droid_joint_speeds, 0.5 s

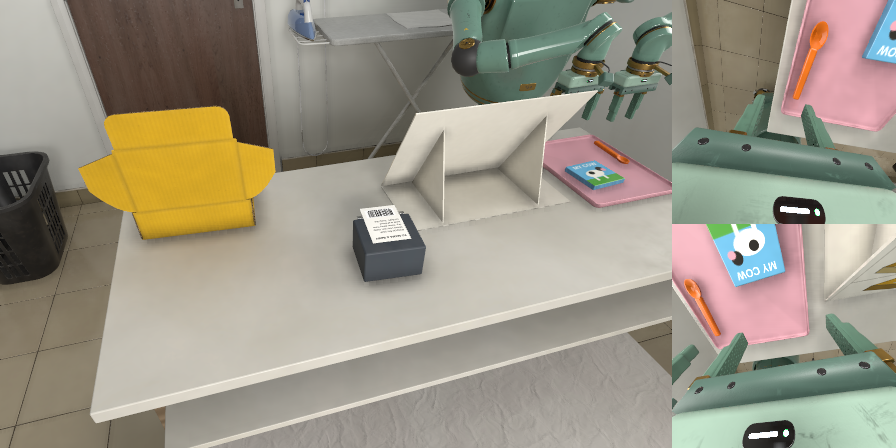R joints 79 27 -62 97 126 -140 112, 513 -127 910, -1 -1 -100, 9 -100 0, 110. L joints 112 22 -112 101 121 -84 102, 480 76 880, 0 0 -100, 3 -100 0, 52. Torso joints 257. Base. Camera 1410 -964 1400, -76 18 -62, 23 97 -1

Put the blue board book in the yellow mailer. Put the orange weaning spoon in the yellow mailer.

[-0.13, -0.58, 0.33, -0.98, -0.75, 0.14, -0.77, 0.00, -0.18, -0.18, 0.01, -0.35, -0.07, 0.03, -0.18, 0.63, 0.000, 0.000, 0.000, 0.000]
